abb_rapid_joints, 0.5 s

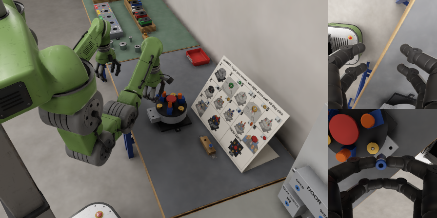R joints -29 8 54 52 117 152 -57, 503 35 154, 0 0 -100, -92 -39 1, 10, tips 19 -14 131, 18 12 130, -18 6 129, -18 -6 130. L joints 20 -19 72 58 123 144 -73, 459 335 124, 0 0 -100, 100 7 0, 52, tips 19 34 146, 18 -34 147, -18 -33 146, -18 34 147. Torso joints 803. Base. Camera -75 -721 1012, 46 55 -70, 76 -65 -1
T_ROB_R: MoveAbsJ [-28.9,7.9,54.1,52.0,116.6,151.7,-57.4], vmax, fine, tool0;
T_ROB_R: g_MoveTo 9.7;
T_ROB_R: Set_thumb [18.7,-14.0,130.7];
T_ROB_R: Set_index [18.4,11.7,130.5];
T_ROB_R: Set_middle [-18.4,6.1,129.5];
T_ROB_R: Set_ring [-18.4,-5.7,129.6];
T_ROB_L: MoveAbsJ [19.9,-18.7,72.3,57.7,122.7,144.5,-73.2], vmax, fine, tool0;
T_ROB_L: g_MoveTo 52.0;
T_ROB_L: Set_thumb [18.5,34.1,146.1];
T_ROB_L: Set_index [18.4,-33.9,146.6];
T_ROB_L: Set_middle [-18.4,-33.1,146.2];
T_ROB_L: Set_ring [-18.4,33.6,146.6];
Set_torso [803.1];
Set_base [0.0,0.0,0.0];

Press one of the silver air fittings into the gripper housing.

T_ROB_R: MoveAbsJ [-33.8,8.9,45.1,52.8,129.3,135.9,-51.0], vmax, fine, tool0;
T_ROB_R: g_MoveTo 0.0;
T_ROB_R: Set_thumb [18.6,-8.6,127.9];
T_ROB_R: Set_index [18.4,2.1,125.5];
T_ROB_R: Set_middle [-18.4,-0.1,126.0];
T_ROB_R: Set_ring [-18.4,1.6,125.5];
T_ROB_L: MoveAbsJ [19.9,-18.1,70.8,58.9,122.4,144.9,-73.5], vmax, fine, tool0;
T_ROB_L: g_MoveTo 52.3;
T_ROB_L: Set_index [18.4,-34.0,146.4];
T_ROB_L: Set_middle [-18.4,-33.0,146.1];
T_ROB_L: Set_ring [-18.4,33.4,146.5];
Set_torso [805.2];
Set_base [-0.1,0.0,0.0];
